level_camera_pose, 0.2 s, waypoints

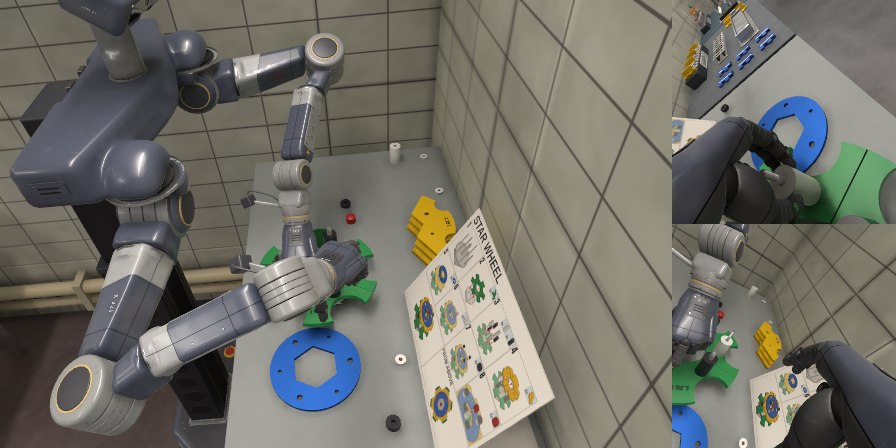R -47 658 535, 9 98 20, 41 -21 89, 96, tips 15 -12 123, 24 106 124, 6 106 126, -10 40 66, -21 39 60. L -152 850 715, 0 100 0, -4 0 100, 24, tips 15 -25 124, 23 -64 125, 6 -65 125, -10 -43 56, -22 -42 51. Base. Camera 974, -5 69 72, 100 7 0
R488665384509598520541479589096t500500500i500500500m500500500r500500500l500500500 L462713429500600500496500600024t500500500i500500500m500500500r500500500l500500500 B500500500

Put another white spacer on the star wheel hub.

Rt499500500 L462715429500600500495500600010t502480495i498510497m500510496r500501500l501501501
